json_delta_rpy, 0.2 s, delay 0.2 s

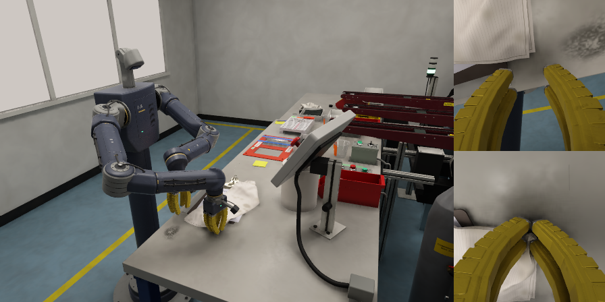R 590 -351 870, 0 0 -100, -37 -93 0, 2. L 405 -299 909, 0 0 -100, -29 -96 0, 38. Camera 973 -1339 1661, -29 88 -38, 95 31 -3

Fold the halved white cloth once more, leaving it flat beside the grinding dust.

{"right": {"grip": 0.00}, "left": {"position": {"x": 7.4, "y": -1.4, "z": -14.5}, "rotation": {"roll": 0.0, "pitch": 0.0, "yaw": 0.5}, "grip": 0.33}}
